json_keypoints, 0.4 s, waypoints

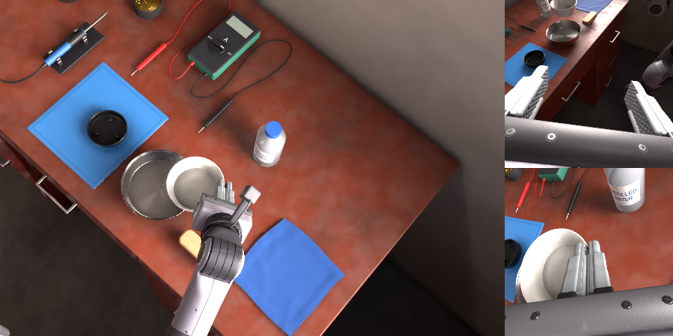R 404 -470 120, 77 -7 -64, -30 -92 -25, 4. L 425 88 255, -18 -87 -46, -92 31 -22, 94. Camera 40 -418 1238, 34 -9 -94, -6 -100 7
{"right": {"points": [311.8, -461.5, 196.5, 407.5, -459.5, 123.1, 400.4, -481.5, 117.1]}, "left": {"points": [447.2, 192.4, 310.6, 372.6, 105.7, 242.8, 478.0, 70.3, 268.1]}}

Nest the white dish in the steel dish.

{"right": {"points": [337.4, -403.7, 175.5, 431.8, -388.9, 102.2, 428.5, -408.5, 96.9]}, "left": {"points": [447.2, 192.5, 310.5, 372.7, 105.9, 242.8, 478.1, 70.5, 268.0]}}
